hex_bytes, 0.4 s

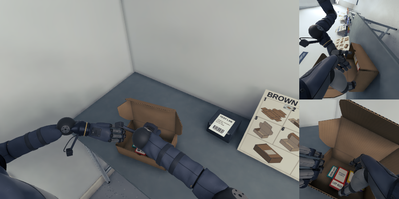R -84 708 480, -24 97 11, 41 0 91, 58, tips 15 -5 125, 16 93 127, 6 44 68, -10 41 59, -22 41 54. L -207 700 494, 46 75 46, -85 23 47, 41, tips 15 -19 124, 21 -75 125, 4 -75 125, -12 -75 122, -28 -78 110. Base. Camera 1655, -6 69 72, 100 9 0

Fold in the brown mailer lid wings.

8008008008008008005CC8008008007F48117FA80080382F8027F58477F980280880080080080080080091F800800800800800800800800800800800800800800800800800800
